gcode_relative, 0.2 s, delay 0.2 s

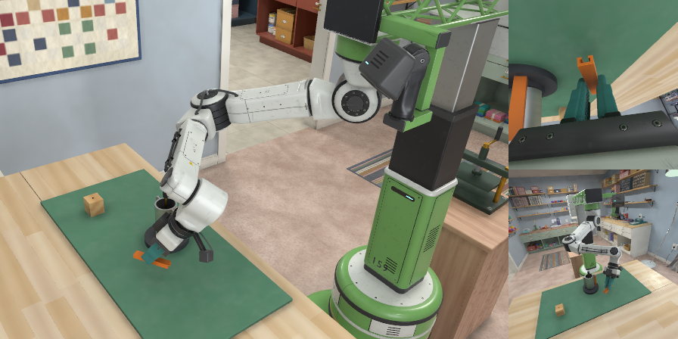R 840 -118 70, 35 -47 -81, 86 50 8, 16. Base. Camera 1248 676 840, -57 -64 -51, -77 63 7

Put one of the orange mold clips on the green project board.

G91 G1 X-0.3 Y1.3 Z-8.1 A-0.4 B0.5 C-0.2 S31.7
